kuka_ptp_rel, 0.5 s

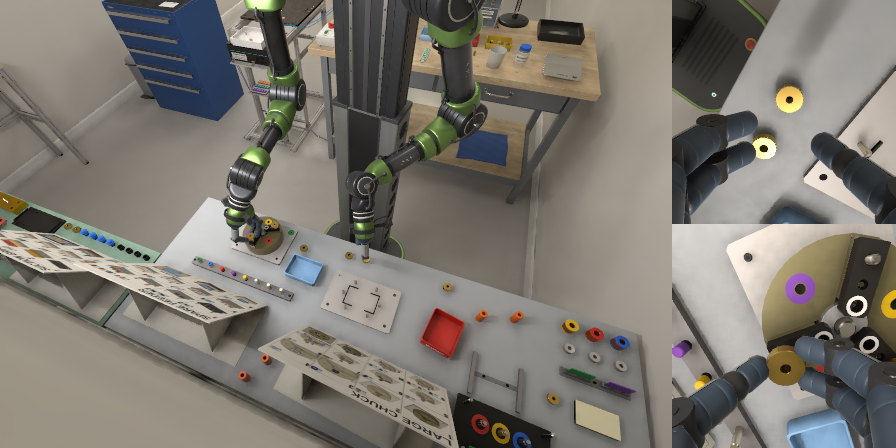R joints -15 -14 105 -18 -54 -152, 429 -157 952, 0 0 -100, -99 14 0, 17, tips 0 -18 145, 12 16 146, -12 16 146. L joints -29 -32 113 -39 -67 -104, 283 180 928, 0 0 -100, 82 58 0, 36, tips 0 27 146, 12 -26 147, -12 -26 147. Torso joints 838. Base. Camera 762 405 1808, -48 -32 -81, -50 86 -4

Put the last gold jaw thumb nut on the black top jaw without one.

R: PTP_REL {A1 -0.05, A2 0.13, A3 -0.42, A4 -0.10, A5 0.26, A6 0.18}
R: GRIP(1.7)
L: GRIP(35.8)
